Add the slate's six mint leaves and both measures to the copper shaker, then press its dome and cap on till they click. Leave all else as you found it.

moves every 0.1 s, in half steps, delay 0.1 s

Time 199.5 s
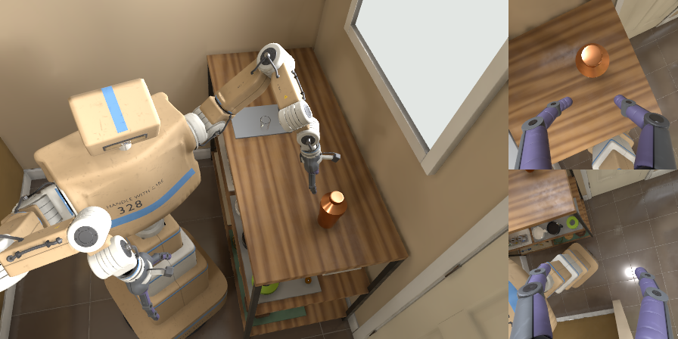C554 R458745330529595510492513401126t500426646i500574647e385691321 L568767430527596495482500402064t500540646i500460646e527690483

hold
hold
hold
hold
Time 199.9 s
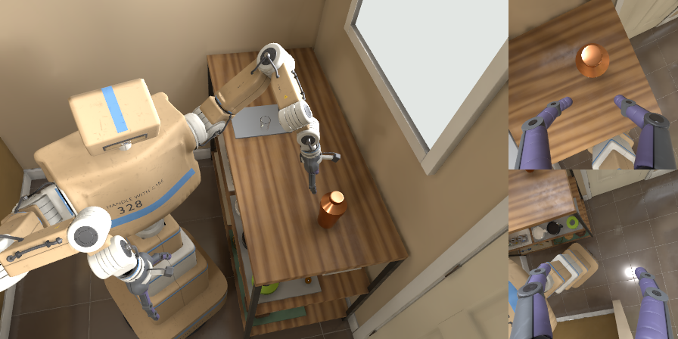C554 R458745330529595510492513401126t500426646i500574647e385691321 L568767430527596495482500402064t500540646i500460646e527690483

hold
hold
hold
hold
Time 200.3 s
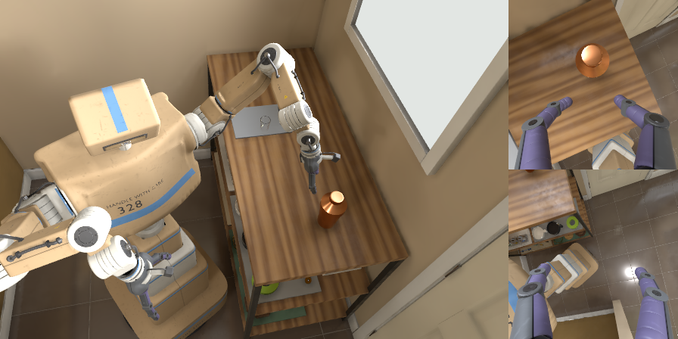C554 R458745330529595510492513401126t500426646i500574647e385691321 L568767430527596495482500402064t500540646i500460646e527690483

done
